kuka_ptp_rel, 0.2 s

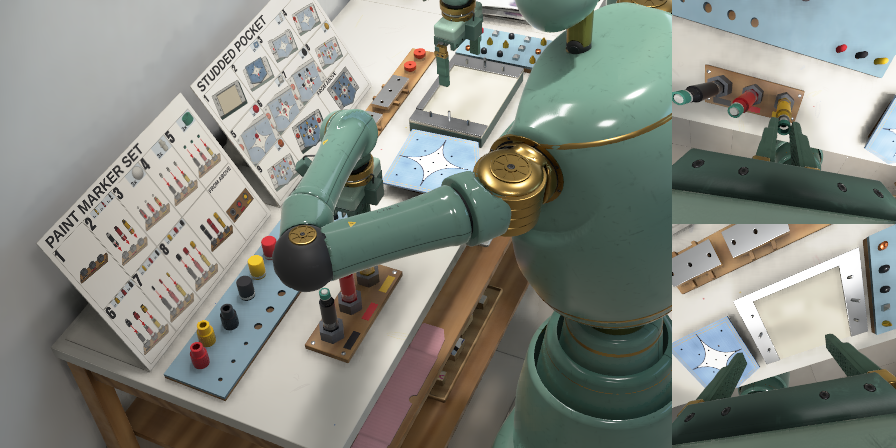R joints 102 54 -90 115 126 -110 96, 466 -242 143, 0 0 -100, 0 -100 0, 110. L joints 109 63 -98 135 124 -105 115, 375 242 142, 0 0 -100, 17 -99 0, 17. Torso joints 252. Base. Camera -441 1212 1379, 48 -54 -69, -81 -58 -11

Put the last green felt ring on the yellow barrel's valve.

L: PTP_REL {A1 -0.37, A2 0.11, A3 -0.07, A4 0.05, A5 -0.51, A6 0.21, A7 -0.14}
L: GRIP(0.0)
